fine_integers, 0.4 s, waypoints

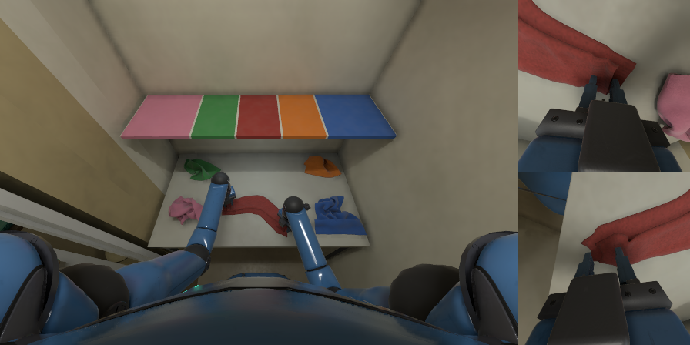R 385 -132 861, 0 0 -100, 81 59 0, 42. L 508 165 849, 0 0 -100, -37 93 0, 27. Base. Head 0 54. Camera 103 0 1697, 58 0 -81, 0 -100 0
38521,-13170,86140,-14207,-28013,-64,4201,50833,16498,84853,5851,-30855,28,2671,0,0,0,13,9483

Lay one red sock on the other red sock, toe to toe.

38562,-13155,86133,-14206,-28014,-61,4198,50883,16500,84914,5858,-30863,19,2071,9,0,-1,12,9476
